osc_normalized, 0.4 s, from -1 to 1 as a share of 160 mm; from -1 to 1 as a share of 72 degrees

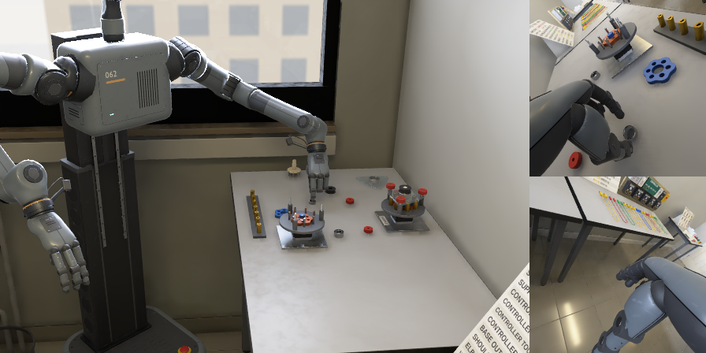R 442 -405 158, 0 0 -100, 100 0 0, 96, tips 17 -13 122, 29 106 123, 6 107 125, -18 107 121. L 392 504 38, 0 0 -100, -80 60 0, 22, tips 17 -20 124, 26 -72 125, 6 -44 75, -13 -40 66. Base. Camera 1541 -895 883, -64 65 -40, 71 71 1

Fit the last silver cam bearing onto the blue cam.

[0.000, 0.000, 0.000, 0.000, 0.000, 0.000, -1.00, 0.000, 0.000, 0.000, 0.000, 0.000, 0.000, 0.000, 0.000, 0.000, 0.000, 0.000, 0.000, 0.003, -0.001, -0.037, -0.001, 0.001, 0.003, 0.55, 0.000, 0.000, 0.000, 0.000, 0.000, 0.000, 0.000, 0.000, 0.000, 0.000, 0.000, 0.000, 0.000, 0.000, 0.000]
